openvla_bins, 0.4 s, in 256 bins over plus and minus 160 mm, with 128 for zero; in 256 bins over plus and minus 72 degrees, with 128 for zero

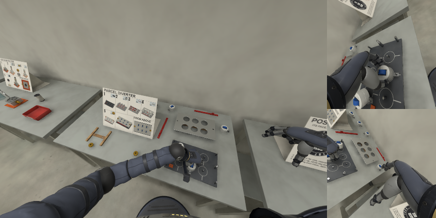R 449 149 421, 0 70 72, -23 -70 68, 96, tips 15 -12 123, 23 106 124, 6 106 125, -10 40 69, -22 38 64. L 164 320 627, 1 69 73, -99 13 -11, 42, tips 15 -17 124, 24 -74 125, 6 -74 125, -10 -42 56, -22 -42 51. Base. Camera 718, 0 -70 -71

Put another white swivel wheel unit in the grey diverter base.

128 128 128 128 128 128 255 128 128 128 128 128 128 128 128 128 128 128 126 128 128 126 128 128 128 128 128 128 126 127 149 132 129 117 130 128 116 131 128 128 128 128 128 128 128 128 128
